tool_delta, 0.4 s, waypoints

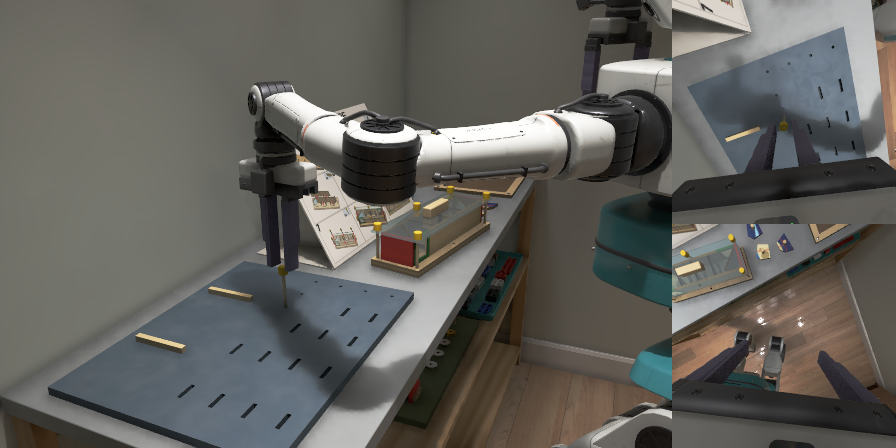R 553 188 1216, 0 100 0, 88 0 48, 128. L -97 385 908, 1 100 -5, 80 -4 -60, 29. Base. Camera 483, -1 34 94, 100 2 0

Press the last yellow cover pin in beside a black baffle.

R500500500 L499500509500499500471 B500500500
